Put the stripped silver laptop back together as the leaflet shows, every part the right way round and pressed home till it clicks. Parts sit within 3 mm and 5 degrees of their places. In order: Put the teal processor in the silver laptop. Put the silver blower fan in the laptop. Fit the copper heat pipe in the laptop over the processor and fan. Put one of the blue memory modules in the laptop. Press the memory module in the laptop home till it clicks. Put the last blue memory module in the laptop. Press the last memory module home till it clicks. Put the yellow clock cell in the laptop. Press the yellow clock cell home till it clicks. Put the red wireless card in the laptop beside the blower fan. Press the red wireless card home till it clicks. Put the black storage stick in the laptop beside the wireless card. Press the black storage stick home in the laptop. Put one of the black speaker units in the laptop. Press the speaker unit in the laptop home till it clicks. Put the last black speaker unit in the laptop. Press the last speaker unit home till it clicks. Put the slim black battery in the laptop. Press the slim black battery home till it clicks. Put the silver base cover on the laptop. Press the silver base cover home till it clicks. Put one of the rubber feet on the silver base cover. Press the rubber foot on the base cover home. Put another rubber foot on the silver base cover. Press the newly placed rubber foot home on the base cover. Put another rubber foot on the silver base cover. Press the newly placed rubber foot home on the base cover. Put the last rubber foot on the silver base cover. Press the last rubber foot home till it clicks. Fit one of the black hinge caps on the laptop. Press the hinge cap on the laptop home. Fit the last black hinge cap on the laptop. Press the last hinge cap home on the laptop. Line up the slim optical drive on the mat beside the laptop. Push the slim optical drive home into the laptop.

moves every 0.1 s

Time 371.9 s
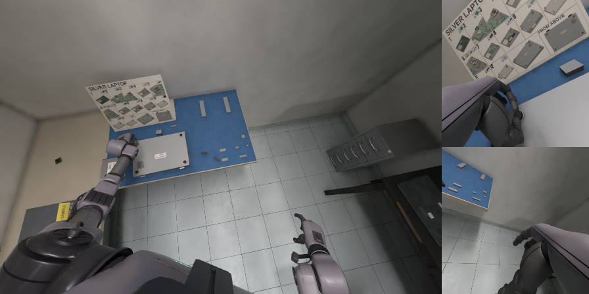C569 R587681227500600500532500595056t515498624i525595626m505544574r489540566l473538560e567617125 L365718342500600501542501409006t515471608i522444609m505455562r488457556l472460551e396635249 E519569

hold
Lt500501501
Lt500502500i500499500
Lt500504501i500496500
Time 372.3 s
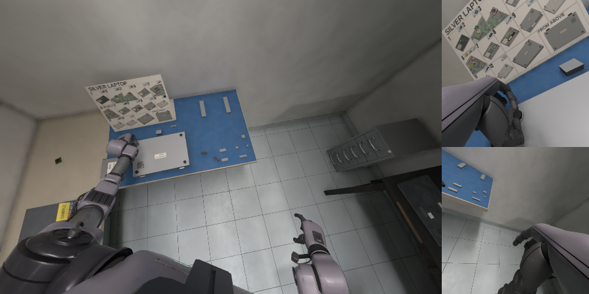C569 R587681227500600500532500595056t515498624i525595626m505544574r489540566l473538560e567617125 L365719342500600501542501409007t515471608i522443609m505455562r488457556l472460551e396635249 E519569

Lt500506501i501492500m500501503r500501503l500501502
Lm500502507r500501505l501502505
Lm500502507r500501505l501502506
Lt501499500m500500507r500501506l500501505
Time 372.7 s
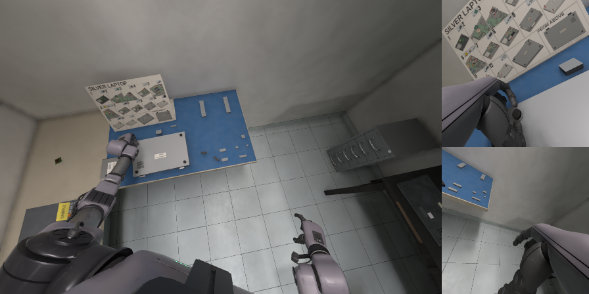C569 R587681227500600500532500595056t515498624i525595626m505544574r489540566l473538560e567617125 L365719342500600501542501409015t515477608i523435609m505457570r488459561l473462557e396635249 E519569

Lt501498500m500500505r500501505l500501503
Lr500501504
L500498500t500498500l500500501
L499497500t500497500m500500501l500500501
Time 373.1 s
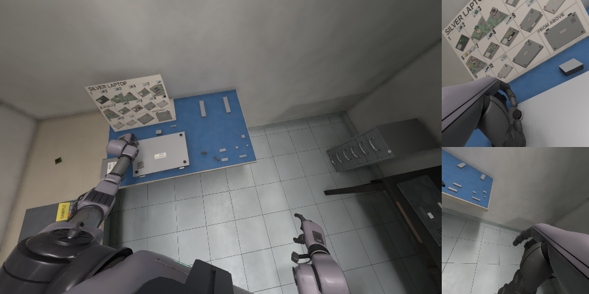C569 R587681227500600500532500595056t515498624i525595626m505544574r489540566l473538560e567617125 L365718342500600501542501409013t516474608i523435609m505457574r489460566l473462559e396635249 E519569

L499493500
L500491500
L500493500
hold
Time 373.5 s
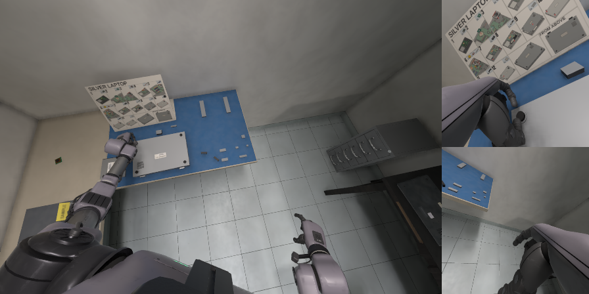C569 R587681227500600500532500595056t515498624i525595626m505544574r489540566l473538560e567617125 L365716342500600501542501409011t516472608i523435609m505457574r489460566l473462559e394634247 E519569

hold
hold
L503499493496500499500
L505499487493500498500
L505501486492500498500
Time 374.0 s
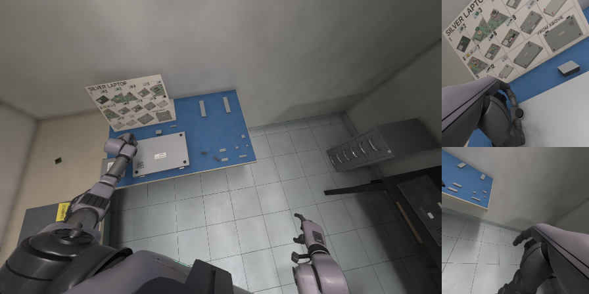C569 R587681227500600500532500595056t515498624i525595626m505544574r489540566l473538560e567617125 L366716339501600496542496409011t516472608i523435609m505457574r489460566l473462559e392633246 E519569

L504503490494500498500
L503504495
L501505498
L500506499499500500500
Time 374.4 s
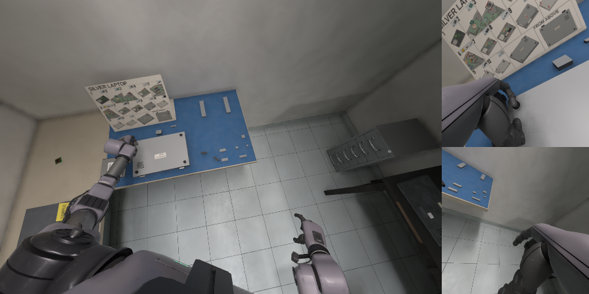C569 R587681227500600500532500595056t515498624i525595626m505544574r489540566l473538560e567617125 L367717336503600491542491410011t516472608i523435609m505457574r489460566l473462559e392633245 E519569

L500506500i500500501
L500505499i500499502
hold
Li500496503
Li500496504
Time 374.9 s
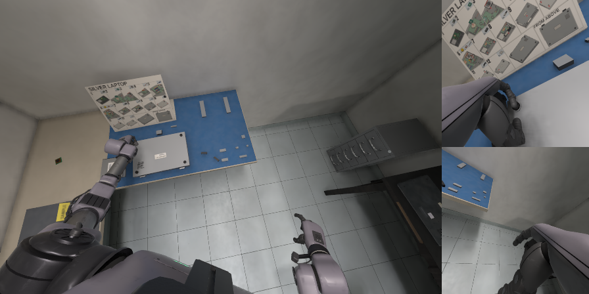C569 R587681227500600500532500595056t515498624i525595626m505544574r489540566l473538560e567617125 L367718337502600491542491410009t516472608i522438607m505457574r489460566l473462559e393634246 E519569

L501502497i501495504
L500490497
L500477498i501494504
L500468500i500499501
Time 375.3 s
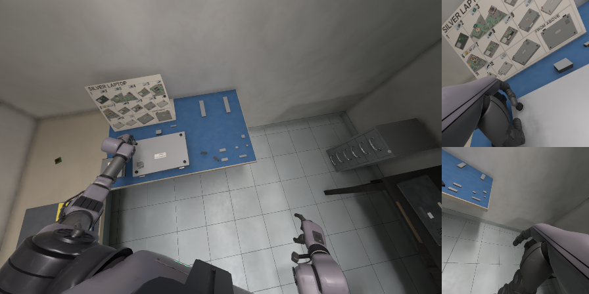C569 R587681227500600500532500595056t515498624i525595626m505544574r489540566l473538560e567617125 L367713336502600490542490410012t516472608i523433611m505457574r489460566l473462559e389631244 E519569

L500469501i500502499
L500481500i500503498
L500493500
hold
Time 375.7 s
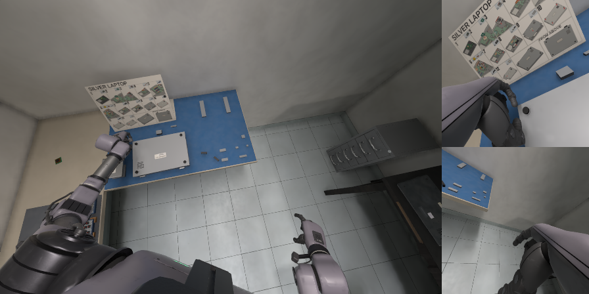C569 R587681227500600500532500595056t515498624i525595626m505544574r489540566l473538560e567617125 L367705336502599490542490410011t516472608i523435610m505457574r489460566l473462559e383627241 E519569

L501500500
hold
Lt499503504i500496506
Lt499513512i501484514
Lt499527516i502470515
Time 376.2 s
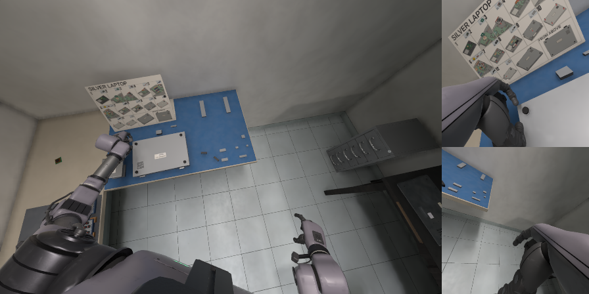C569 R587681227500600500532500595056t515498624i525595626m505544574r489540566l473538560e567617125 L367705336502599490542490410026t515481618i523423622m505457574r489460566l473462559e383627241 E519569

Lt500533510i502470508
Lt501525502i502479500
Lt501513498
hold
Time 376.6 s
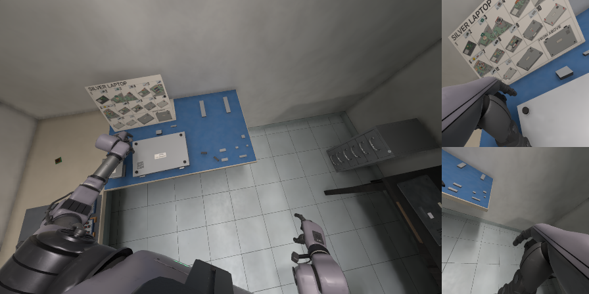C569 R587681227500600500532500595056t515498624i525595626m505544574r489540566l473538560e567617125 L367705336502599490542490410069t515511623i526397625m505457574r489460566l473462559e383627241 E519569

hold
hold
L512500499501506499500t500494501i500503500
L526500498501513499500t500490501i500506500
L541501497501519498500t500488501i499508500
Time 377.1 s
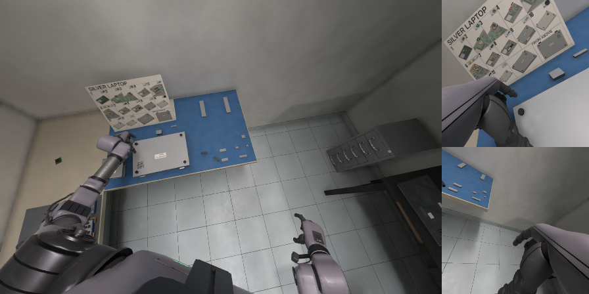C569 R587681227500600500532500595056t515498624i525595626m505544574r489540566l473538560e567617125 L372704336502600491534491406061t515505624i525401627m505457574r489460566l473462559e383627240 E519569

L552501496502524498500t499489500i499508499
L560501496502528497500t499490500i499508500
L562501495502530498500t500489500i499509500
L564501496502530497500t500495500i499510500
